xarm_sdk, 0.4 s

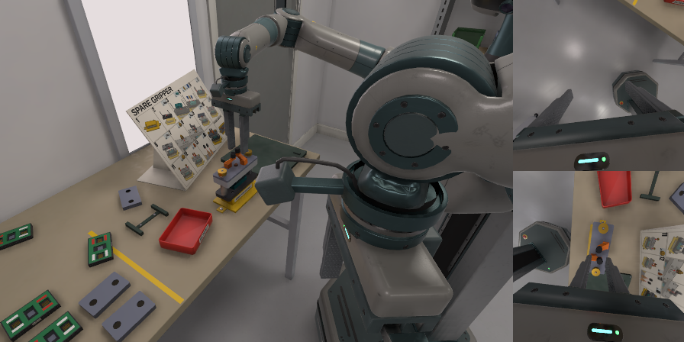R 601 -128 176, 0 1 -100, 82 -57 0, 34. L 462 429 276, 0 0 -100, 0 -100 0, 128. Base. Camera 563 588 604, -2 -81 -59, -100 3 -1
right.set_servo_cartesian([601.1, -128.1, 176.1, -179.7, -0.2, 55.0])
right.set_gripper_position(225)
left.set_servo_cartesian([462.1, 429.2, 275.9, 179.9, 0.1, 0.1])
left.set_gripper_position(850)
base.move(0.0, 0.0, 0.0)

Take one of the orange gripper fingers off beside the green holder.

right.set_servo_cartesian([601.2, -128.2, 171.7, -179.7, -0.2, 55.0])
left.set_servo_cartesian([462.0, 429.1, 275.9, 180.0, 0.1, 0.1])
base.move(-0.1, -0.1, 0.0)
